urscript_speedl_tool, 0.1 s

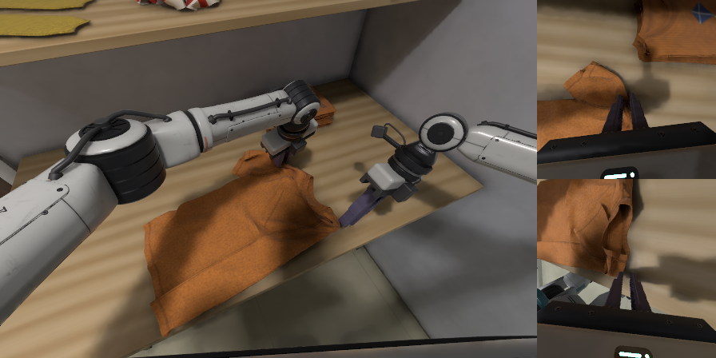R 191 486 262, -40 90 -15, 81 43 40, 16. L 38 487 457, -7 94 33, 82 -13 55, 16. Base. Head -3 52. Camera 1293, 0 78 62, 100 0 0

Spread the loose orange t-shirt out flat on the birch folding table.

speedl(in_tool([0.004, 0.043, -0.039, -0.13, -0.02, 0.00]), a=5) # right
rq_move(223) # right
speedl(in_tool([-0.010, 0.049, -0.011, -0.17, 0.02, -0.06]), a=5) # left
rq_move(223) # left
set_base([0.000, 0.000, 0.00])
set_head([0.00, 0.00])
